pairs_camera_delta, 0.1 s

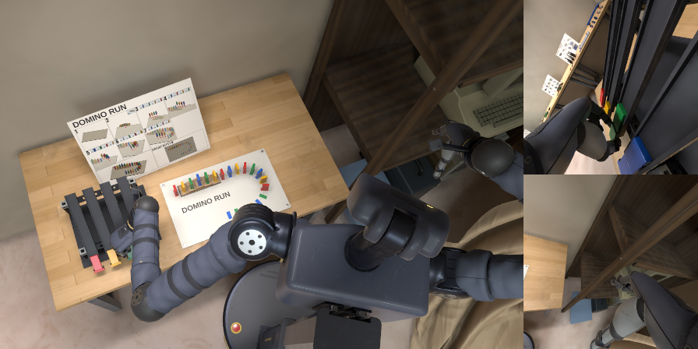R 430 -54 1028, -9 38 92, 19 -90 39, 96, tips 15 -12 123, 21 106 124, 4 106 125, -13 107 122, -28 104 102. L -439 244 1391, 3 62 78, 92 -33 23, 10, tips 15 -28 124, 15 -63 126, 7 -44 70, -10 -41 62, -21 -39 56. Base. Camera 1470, 9 -38 -92

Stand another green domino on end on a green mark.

R: position x=+1 y=+0 z=+0 thumb thumb_x=+0 thumb_y=+0 thumb_z=+0 | L: position x=+7 y=-1 z=-13 rotation rx=+2.1 ry=+0.6 rz=+1.3 grip=-10 thumb thumb_x=+1 thumb_y=-10 thumb_z=-3 index index_x=+2 index_y=+14 index_z=-4 middle middle_x=+0 middle_y=+0 middle_z=-3 ring ring_x=+0 ring_y=+0 ring_z=-3 little little_x=+0 little_y=+0 little_z=-1 | base forward=+0 left=+0 turn_left=+0.0
